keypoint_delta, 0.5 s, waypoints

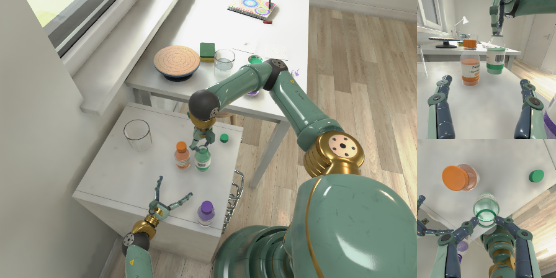R 7 561 346, 0 100 0, 79 0 62, 18, tips 0 -15 96, 0 14 96. L -68 630 253, 49 -1 87, 87 -1 -49, 83, tips 0 49 96, 0 -49 97. Camera 701, 4 83 55, 100 -4 0

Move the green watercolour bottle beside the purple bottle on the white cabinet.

R433498423511500511491500488t500512495i500482492 L500500500t500500500
